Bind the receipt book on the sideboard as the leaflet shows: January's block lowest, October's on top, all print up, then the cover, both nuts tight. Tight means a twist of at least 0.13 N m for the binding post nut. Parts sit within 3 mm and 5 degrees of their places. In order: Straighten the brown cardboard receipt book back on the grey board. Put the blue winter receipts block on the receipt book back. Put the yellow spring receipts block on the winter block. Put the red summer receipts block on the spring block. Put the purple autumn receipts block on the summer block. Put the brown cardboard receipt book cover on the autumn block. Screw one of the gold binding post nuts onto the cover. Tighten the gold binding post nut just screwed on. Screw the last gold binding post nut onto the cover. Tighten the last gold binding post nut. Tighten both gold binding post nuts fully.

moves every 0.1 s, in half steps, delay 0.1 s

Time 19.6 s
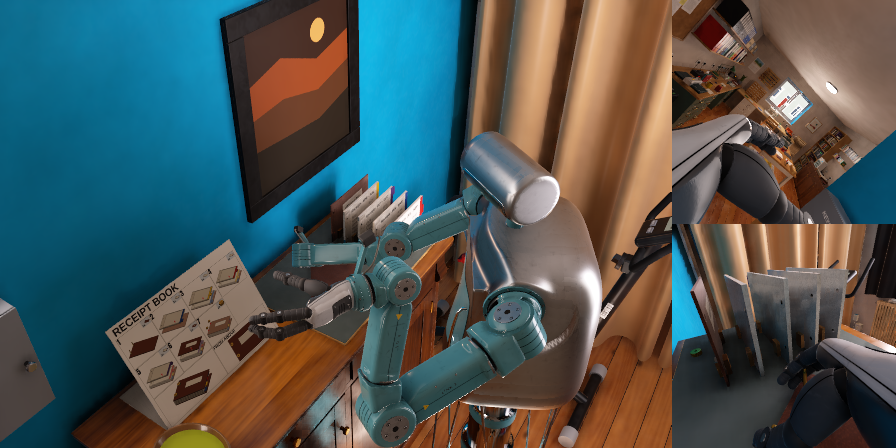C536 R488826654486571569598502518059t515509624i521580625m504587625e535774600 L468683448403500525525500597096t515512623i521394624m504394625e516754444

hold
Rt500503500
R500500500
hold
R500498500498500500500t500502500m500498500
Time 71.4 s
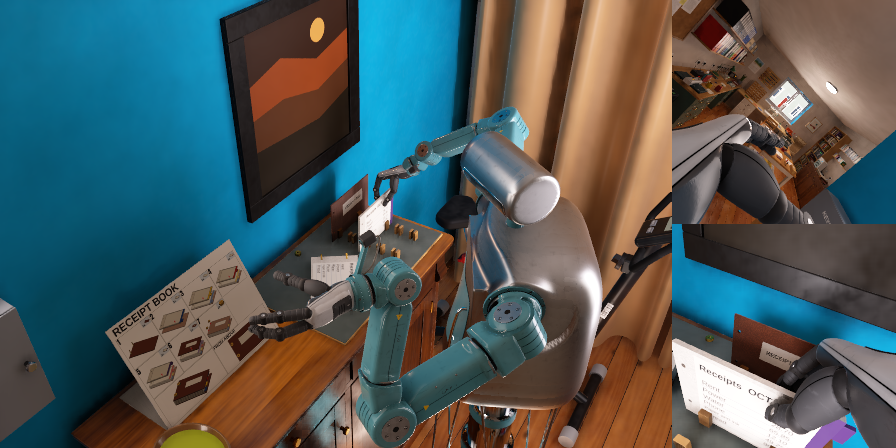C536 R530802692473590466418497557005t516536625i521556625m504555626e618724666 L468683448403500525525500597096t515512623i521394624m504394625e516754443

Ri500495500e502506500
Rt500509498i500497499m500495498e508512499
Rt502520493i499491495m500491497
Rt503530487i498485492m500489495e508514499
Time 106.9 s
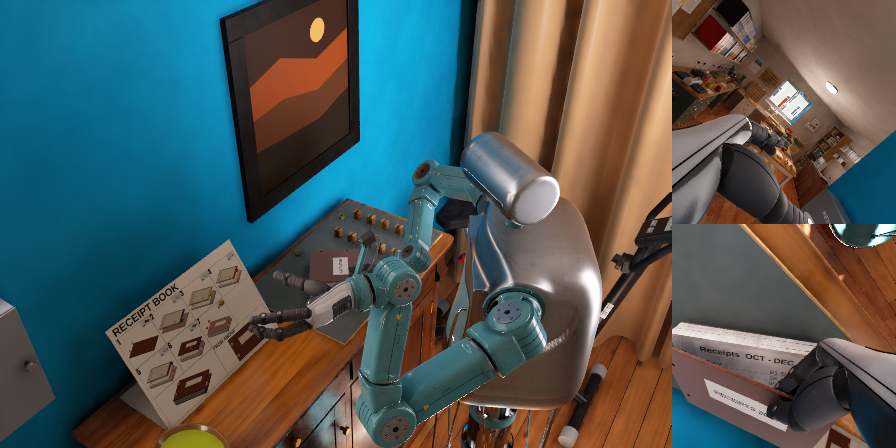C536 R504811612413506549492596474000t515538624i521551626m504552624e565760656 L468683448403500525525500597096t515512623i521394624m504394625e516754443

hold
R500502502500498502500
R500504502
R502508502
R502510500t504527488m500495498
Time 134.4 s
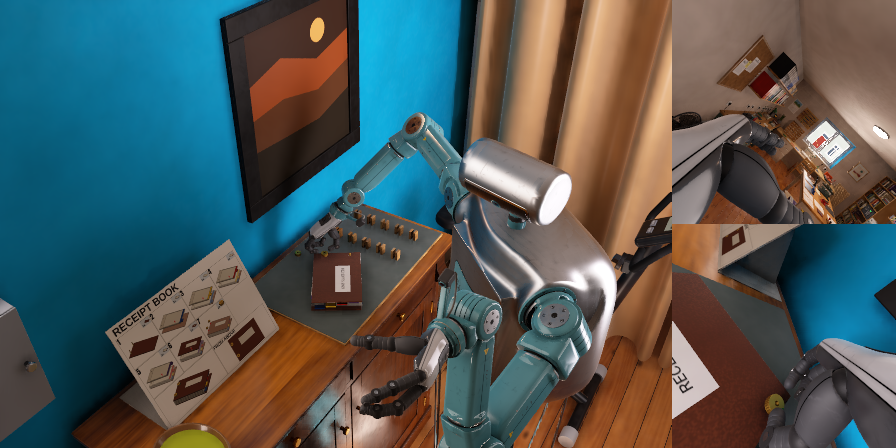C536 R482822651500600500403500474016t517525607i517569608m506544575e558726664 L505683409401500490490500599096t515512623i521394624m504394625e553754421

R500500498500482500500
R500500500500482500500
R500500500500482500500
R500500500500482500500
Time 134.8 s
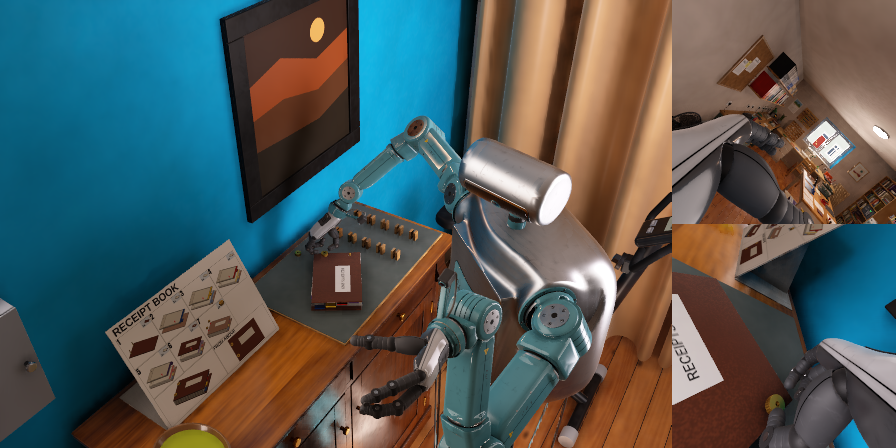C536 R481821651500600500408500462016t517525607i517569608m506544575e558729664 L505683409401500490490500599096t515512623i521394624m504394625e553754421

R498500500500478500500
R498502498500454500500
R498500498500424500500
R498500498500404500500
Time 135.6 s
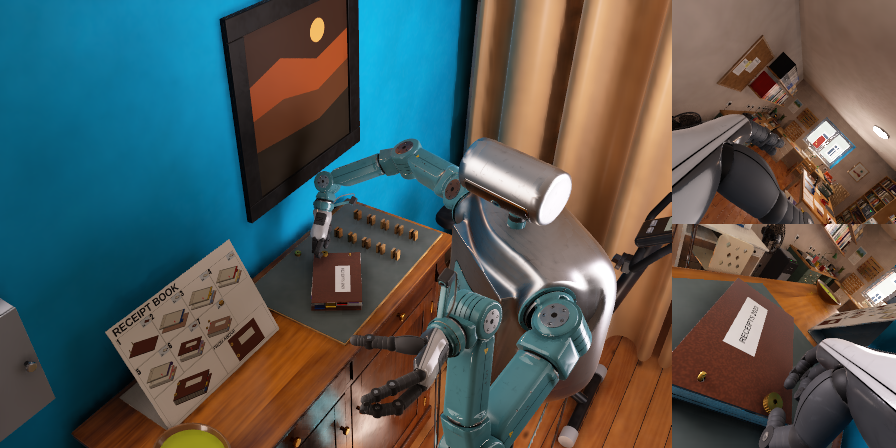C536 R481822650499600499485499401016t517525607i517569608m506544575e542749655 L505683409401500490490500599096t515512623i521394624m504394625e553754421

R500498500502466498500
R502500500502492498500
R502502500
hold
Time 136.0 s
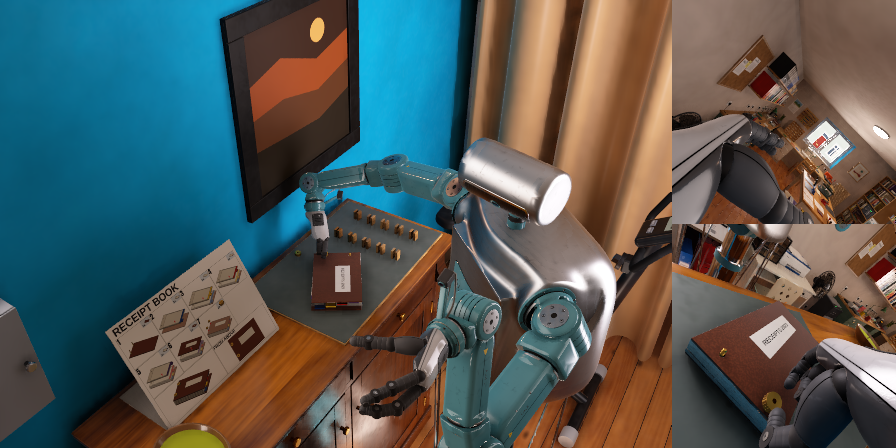C536 R481821650500600500509500400016t517525607i517569608m506544575e538751652 L505683409401500490490500599096t515512623i521394624m504394625e553754421

R502504500
R506508501
R506514501
R504518500
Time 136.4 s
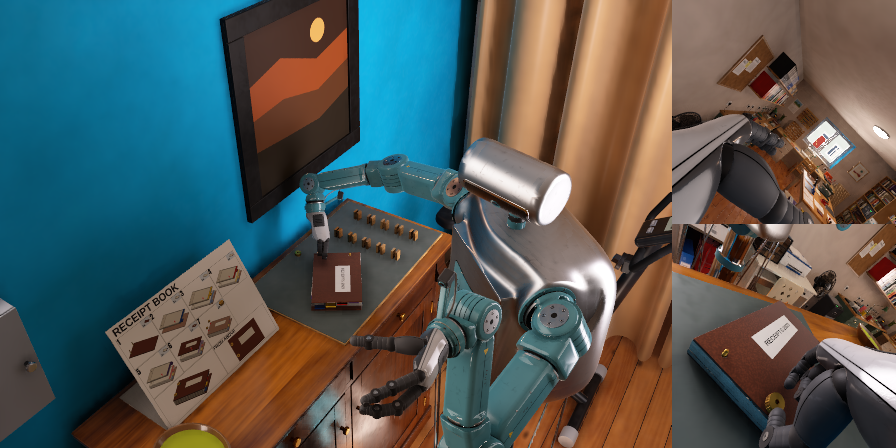C536 R482823650500600500509500400016t517525607i517569608m506544575e538752652 L505683409401500490490500599096t515512623i521394624m504394625e553754421

R500516498
hold
hold
hold
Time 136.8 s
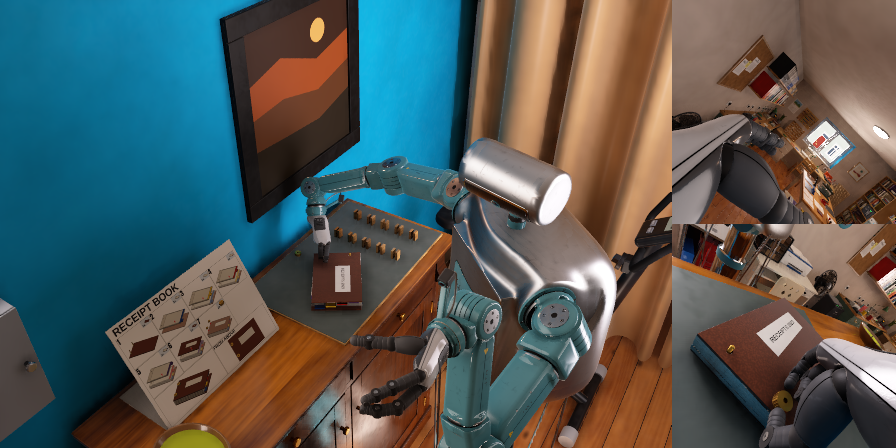C536 R482825650500600500509500400016t517525607i517569608m506544575e538753652 L505683409401500490490500599096t515512623i521394624m504394625e553754421

hold
Re504508502
Re506516501
Re506520497
Re505520494
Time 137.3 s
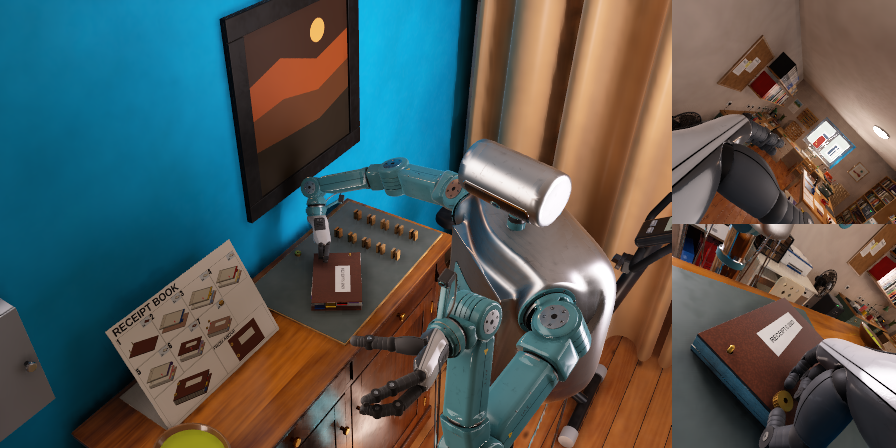C536 R482825650500600500509500400016t517525607i517569608m506544575e539755652 L505683409401500490490500599096t515512623i521394624m504394625e552754421

Re503522494
Re503522494
Re503524490
Re501524490
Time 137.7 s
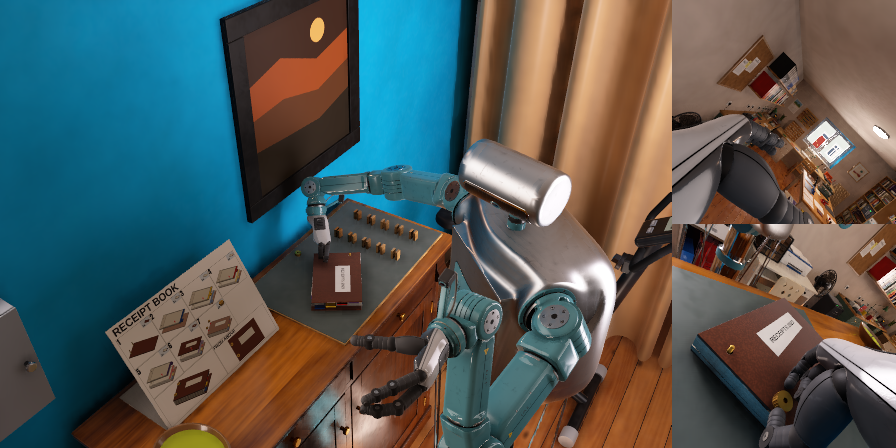C536 R482825650500600500509500400016t517525607i517569608m506544575e539760650 L505683409401500490490500599096t515512623i521394624m504394625e552754421

Re499524488
Re499524488
Re497524486
Re496524483
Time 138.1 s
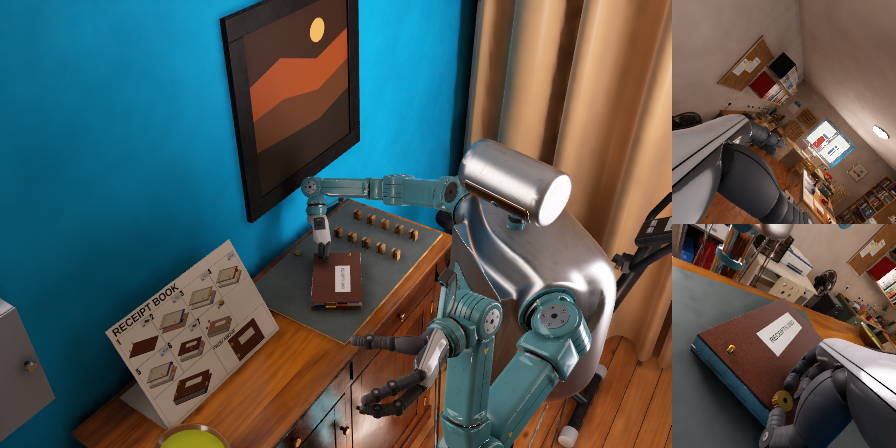C536 R482825650500600500509500400016t517525607i517569608m506544575e539765647 L505683409401500490490500599096t515512623i521394624m504394625e552754421

Re496524483
Rt501505500i501495500
R498500500e495510491
Rt500503500i500495500
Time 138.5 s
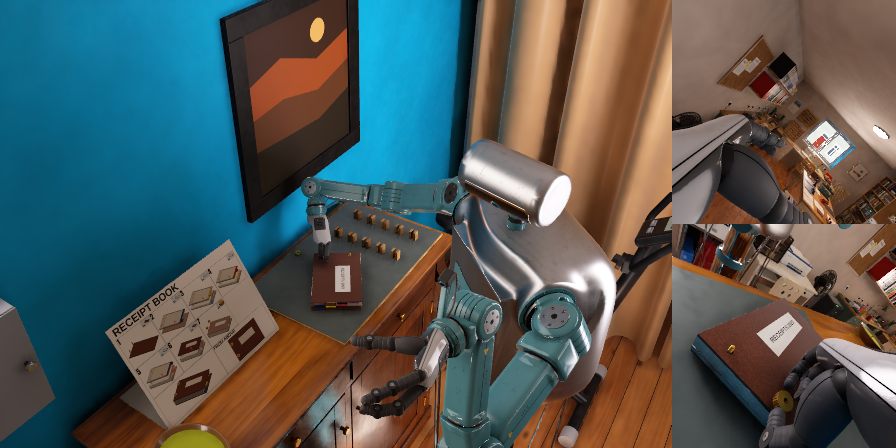C536 R482825650500600500509500400013t517527607i517567608m506544575e538769645 L505683409401500490490500599096t515512623i521394624m504394625e552754421

R498500500500502500500t500499499i500499499
Rt500502498i501497498m500500499
R500500498500504500500t500508496i501493496m500500497
R500500500500510500500t501513495i502488494
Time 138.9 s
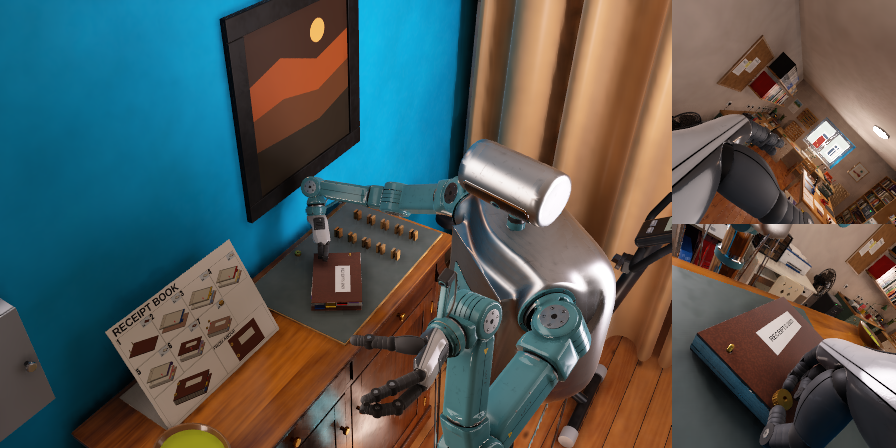C536 R482825650500600500508500400010t518528606i518563607m507544574e539769645 L505683409401500490490500599096t515512623i521394624m504394625e552754421

R500500500500518500500t501513495i502489495m500500497
R500500498500538500500t501514494i502488495m500500497
R500502498500572500500m500500497
R500502498500598500500t501513494i502489495m500500497e599552510
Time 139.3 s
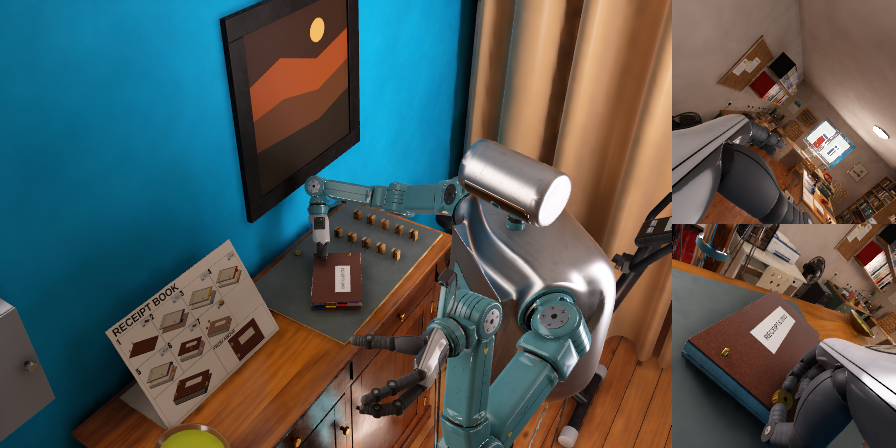C536 R482825650500600500486500401008t517530606i518561607m507544570e548773648 L505683409401500490490500599096t515512623i521394624m504394625e552754421

R500502498500608500500t501511495i502490496m500500497
R500502500500610500500t501510495i502491496m500500497
R502504498500610500500t501509495i501492496m500500497e586556469
R502504498500610500500t501508496m500500497
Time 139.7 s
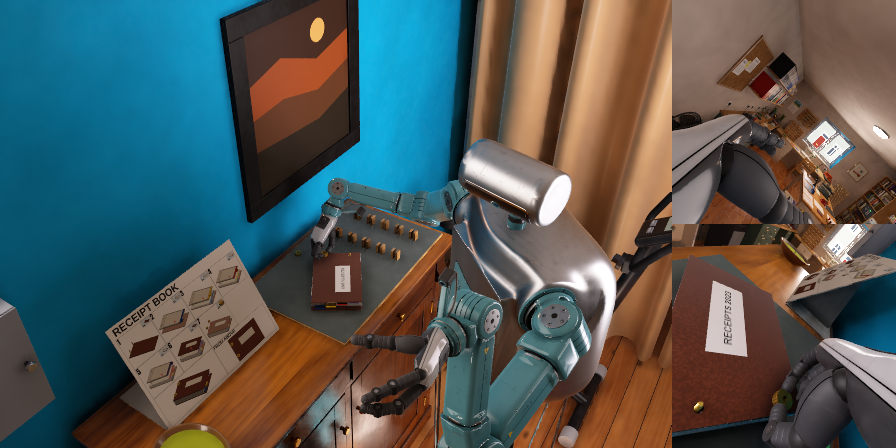C536 R482825651501600500421501439007t517530607i519561607m507544567e568784645 L505683409401500490490500599096t515512623i521394624m504394625e552754421

R502502498500610500500t501507496i501493497m500500497
R502502498500610502500m500501498e529556435
R502502498500610502500
R502502498500610500500t501506497i501493497m500501499
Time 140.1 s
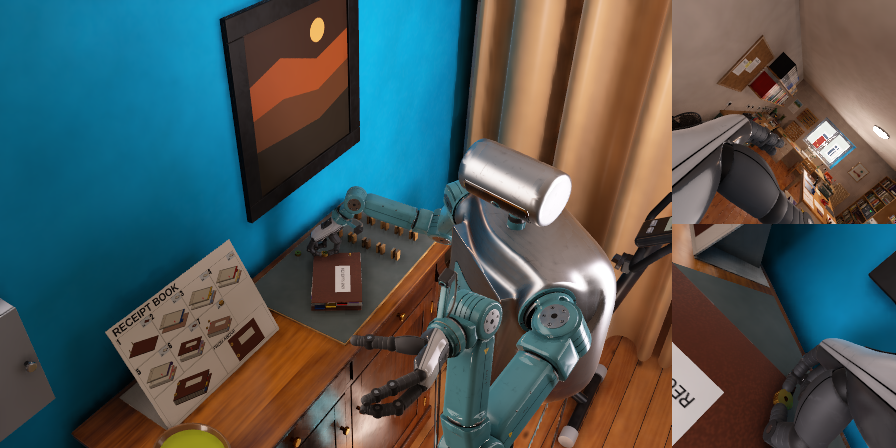C536 R482825651500600500401500514007t517531606i518562607m507544563e574795632 L505683409401500490490500599096t515512623i521394624m504394625e552754421

R502502498500610500500t501505497
R502502498500610500500
R502502496500610498500
R502502496500610498500
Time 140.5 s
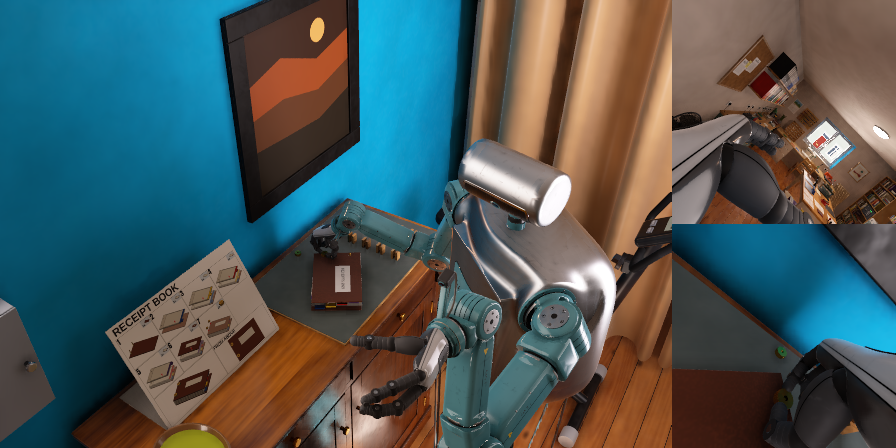C536 R483825651499600499441500581008t518531606i518562608m507545563e563802615 L505683409401500490490500599096t515512623i521394624m504394625e552754421

R502502496500610498500
R500500496502590498500
R500500496502548498500
hold
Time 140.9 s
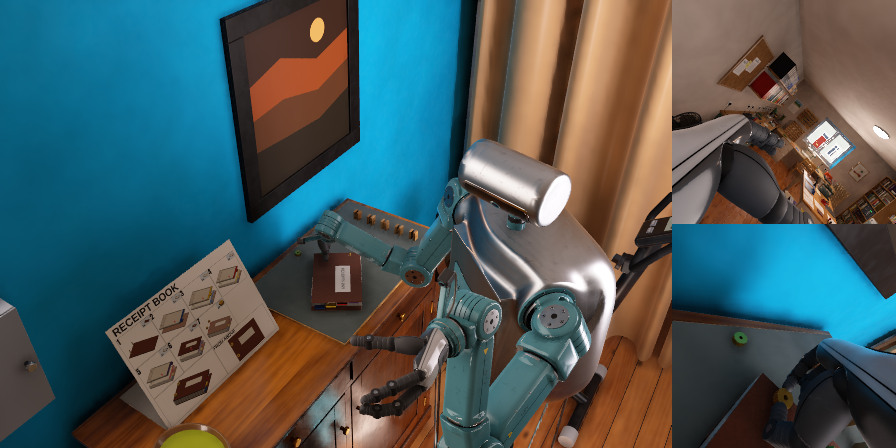C536 R483825651499600500506500600007t517531606i518562608m507545563e548801605 L505683409401500490490500599096t515512623i521394624m504394625e552754421

hold
hold
R500500496500496498500t500502499i501496498
R500500498500490498500t500501500i500499500
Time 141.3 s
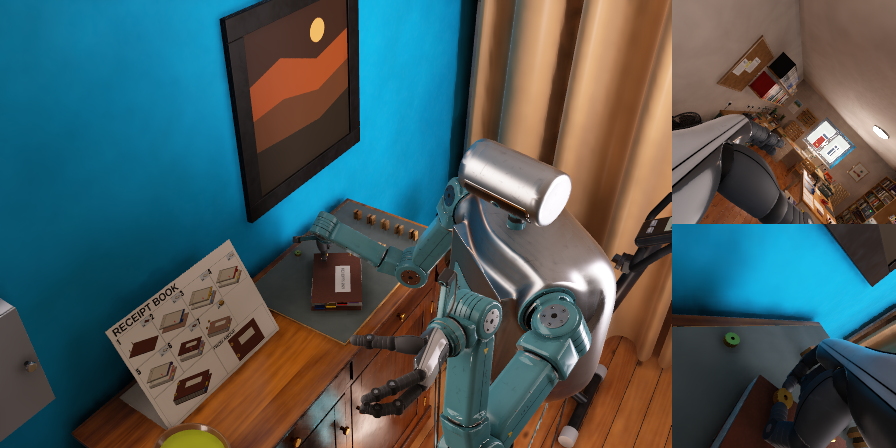C536 R483825651500600500508500600007t517531606i518562608m507545563e548801605 L505683409401500490490500599096t515512623i521394624m504394625e552754421

R500500498500474500500t500499500i500501500
R500500498500454500500t500498500i500502500
R502502500500424500500t500497501i500502500e566512543
R500500502498400500500t500496500i500502500
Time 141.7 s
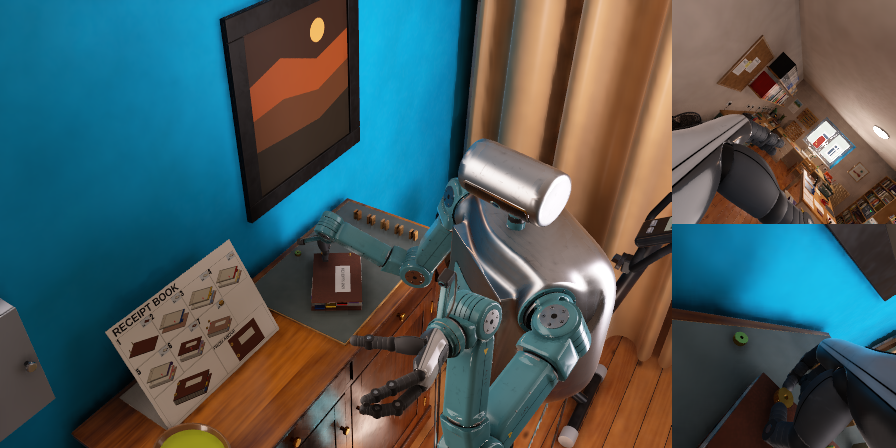C536 R483825650500600500483500598010t518530606i518565608m507545563e556802610 L505683409401500490490500599096t515512623i521394624m504394625e552754421

R500500502498388500500i499502500
R498498502500386502500
R498498500500386502500m500499504
R498498500498386502500m500498507
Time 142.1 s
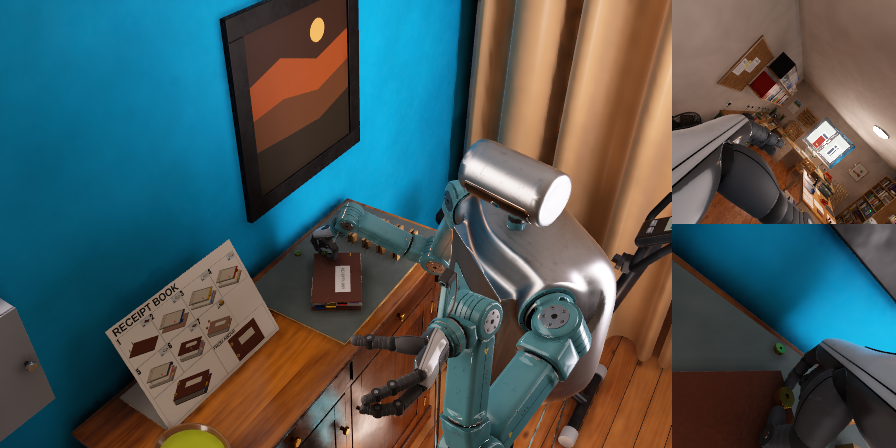C536 R483825651501600500417500556014t518526606i517567608m507545563e572799626 L505683409401500490490500599096t515512623i521394624m504394625e552754421

R498500502498386500500m500498508
R496500502498386500500m500500506
R496498502498388502500m500501505e469440567
R498498500498388502500
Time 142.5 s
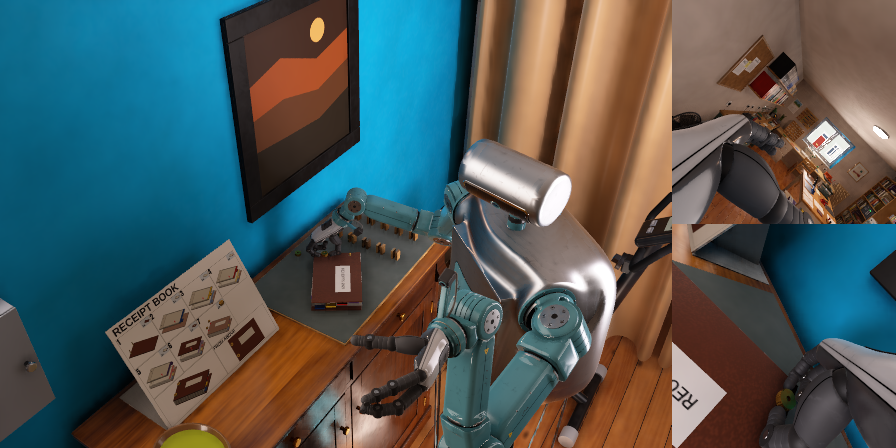C536 R482825651501600501403501476014t518526606i517567608m507543571e572786643 L505683409401500490490500599096t515512623i521394624m504394625e552754421

R498498500498386500500
R498498500498386500500
R498498500498386500500
R500498500500394500500
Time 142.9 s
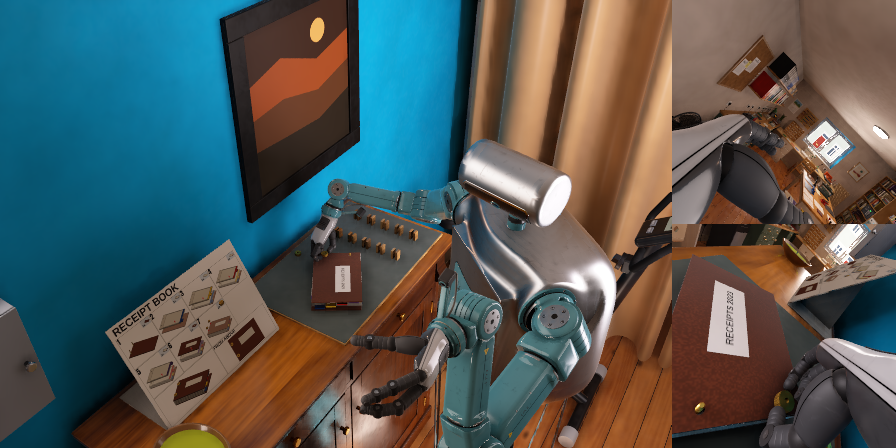C536 R482825650500600500452500412014t518526606i517567608m507544574e553774649 L505683409401500490490500599096t515512623i521394624m504394625e552754421

R500496502500434500500
R500498500500474500500
hold
hold
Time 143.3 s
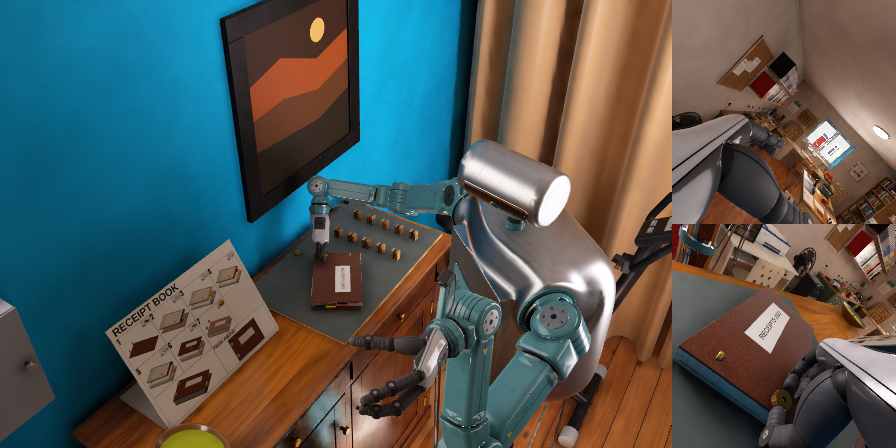C536 R482825650500600500491500400014t518526606i517567608m507544574e544770647 L505683409401500490490500599096t515512623i521394624m504394625e552754421

Rt500503500i500497500
R500500500500502500500t500505500i501495500
Ri501495500
R502500500500502500500t500501499i500499499
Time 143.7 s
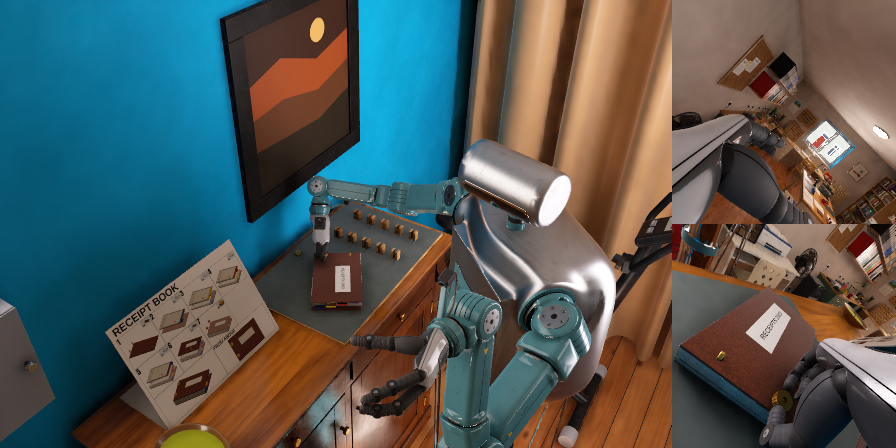C536 R482825650500600500490500400011t518528607i518564608m507544574e544770647 L505683409401500490490500599096t515512623i521394624m504394625e552754421

R500502498500504500500t500505497i500496497m500500499
R500500498500506500500t501510495i502492495m500500497
R498500498500514500500t501513494i502489494
R498500498500528500500i502491496m500500497
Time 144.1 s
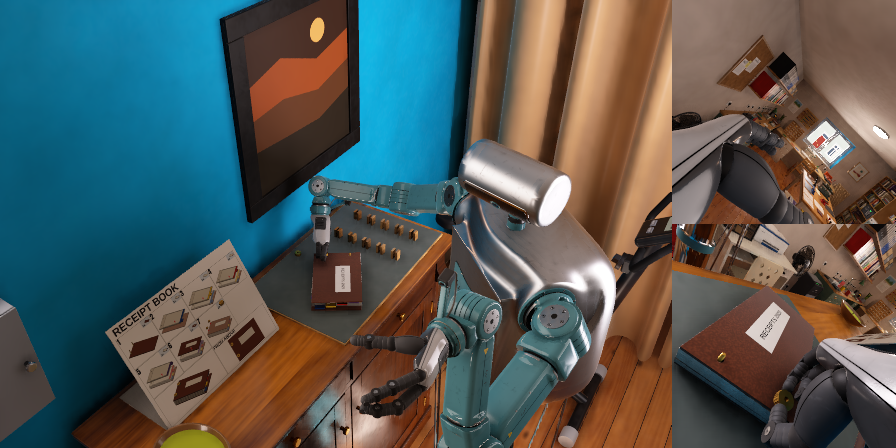C536 R482825650500600500487500401008t517530606i518561606m507544572e546771648 L505683409401500490490500599096t515512623i521394624m504394625e552754421

R500500498500558500500t502513494i502489495m500500497e558530506
R500500498500586500500t502512495i502490496m500500497
R500502498500600500500t502511495m500500497
R500502498500602500500t502510495i501491496m500500497
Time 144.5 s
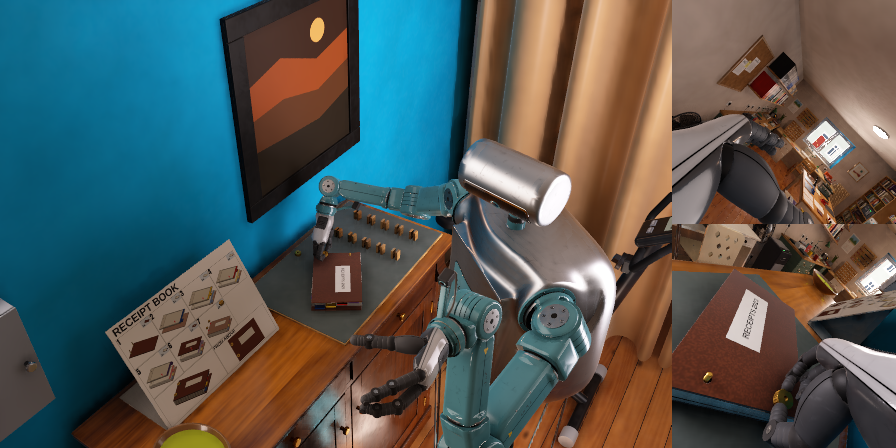C536 R482825651500600500443501418007t517531607i519561607m507544568e561778649 L505683409401500490490500599096t515512623i521394624m504394625e552754421

R502502498500604500500i500492496m500500497
R502502498500604502500t502509496i500493497m500500497e564550462
R502502498500604502500t502508496m500500497
R502502498500604502500t502507496i501493497m500501498
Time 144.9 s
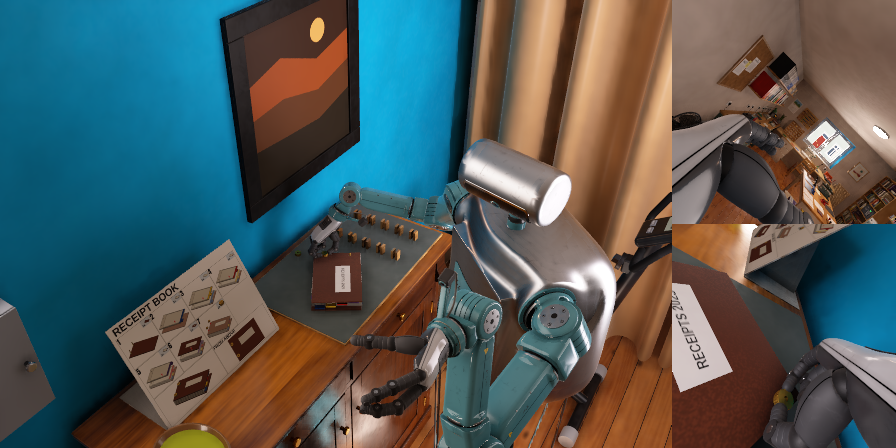C536 R482825651500600500402501478007t517531607i518562607m507544565e575788642 L505683409401500490490500599096t515512623i521394624m504394625e552754421

R502502498500604500500i501493497e501556432
R502502498500604500500m500501499
R502500498500604500500t501506497
R502500498500604500500i501493497
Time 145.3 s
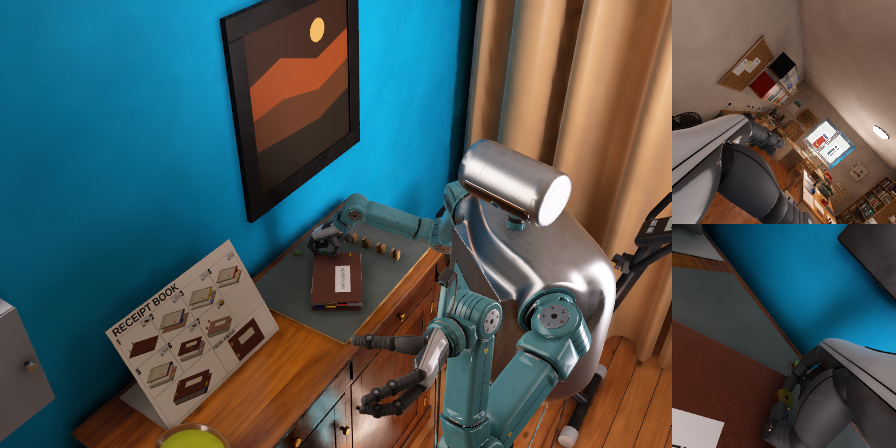C536 R483825651500600500414500551007t518531606i518562607m507545563e571798627 L505683409401500490490500599096t515512623i521394624m504394625e552754421

R502500498500604500500
R502500496502604500500
R502500496502604500500
R502500496502596500500
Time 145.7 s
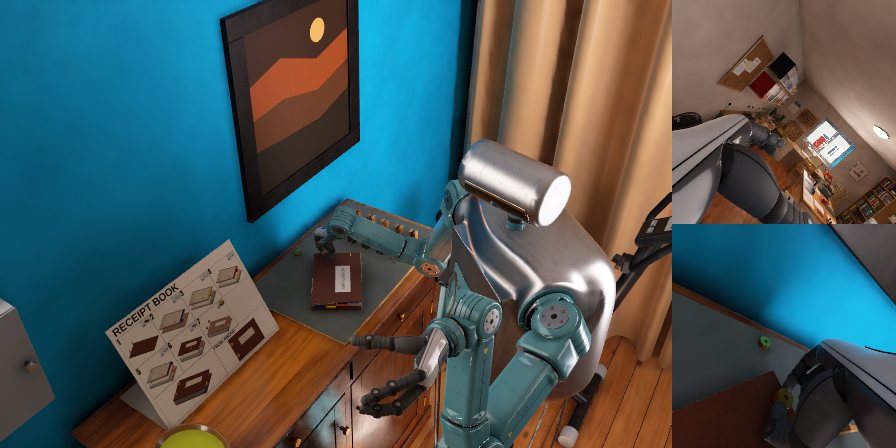C536 R483825651500600500472500596007t518532606i518562607m507545563e556802612 L505683409401500490490500599096t515512623i521394624m504394625e552754421

R502500496500562500500
R502498496500524498500
hold
hold
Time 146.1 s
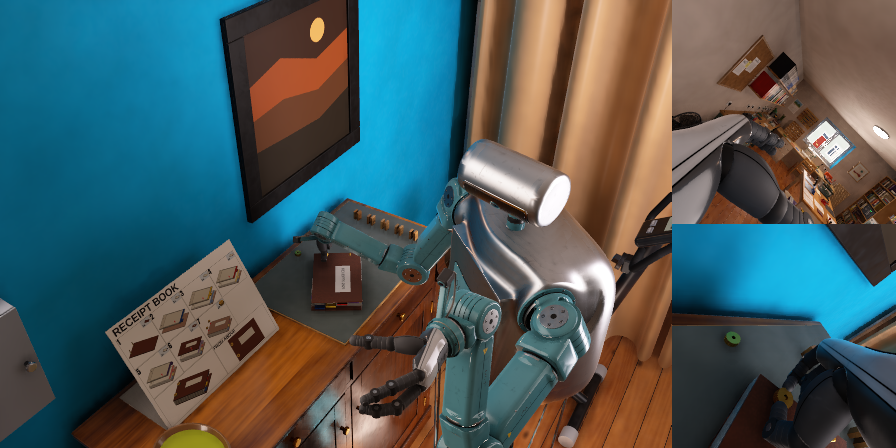C536 R483825651500600500508500600007t518532606i518563607m507545563e549800608 L505683409401500490490500599096t515512623i521394624m504394625e552754421

R500498498500500500500
hold
hold
hold
R500500500
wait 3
Rt500505498
R500500498500496500500t500502499i501496499
R500500498500490500500t500499500i500500501
